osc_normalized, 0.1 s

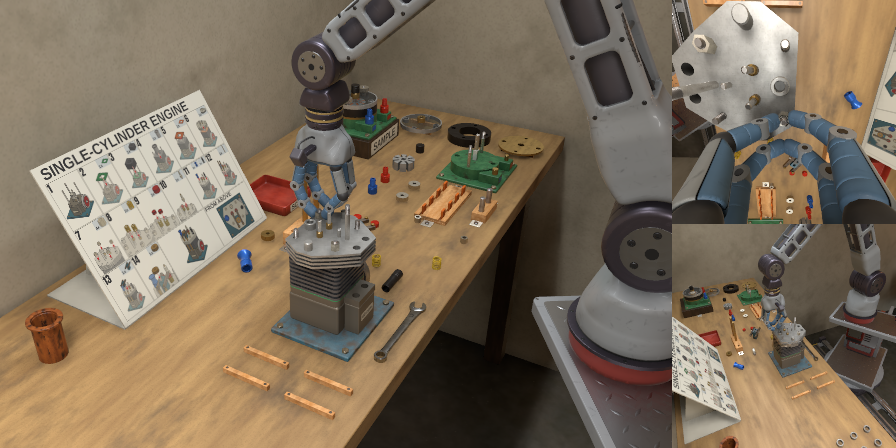R 719 -253 185, 1 0 -100, 86 -51 0, 6, tips 16 -11 145, 18 11 146, -18 4 145, -18 -5 145. Base. Camera 752 756 761, -4 -85 -52, -100 5 0

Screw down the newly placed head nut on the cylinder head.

[0.000, 0.000, 0.000, 0.000, 0.000, 0.000, 0.91, 0.000, 0.000, 0.000, 0.000, 0.000, 0.000, 0.000, 0.014, 0.002, 0.000, -0.014, 0.001, 0.000, 0.000, 0.000]
